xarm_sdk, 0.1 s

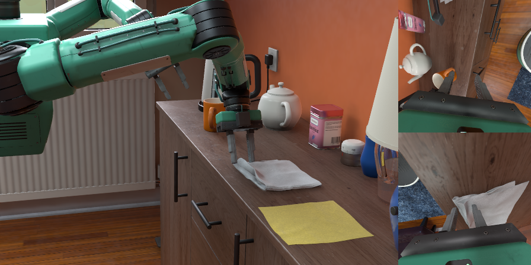R 614 -107 830, -1 -42 -91, 100 -1 0, 36. L 503 164 958, 47 -2 -88, -88 3 -47, 50. Camera 137 -1395 1296, 26 92 -28, 96 -27 1
right.set_servo_cartesian([613.7, -107.2, 830.4, -179.8, 25.1, 89.5])
right.set_gripper_position(276)
left.set_servo_cartesian([503.2, 164.1, 958.1, -151.8, -0.4, -92.0])
left.set_gripper_position(387)

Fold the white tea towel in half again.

right.set_servo_cartesian([613.8, -107.6, 829.9, -179.8, 25.1, 89.5])
right.set_gripper_position(222)
left.set_servo_cartesian([503.2, 164.0, 958.2, -151.7, -0.4, -92.0])
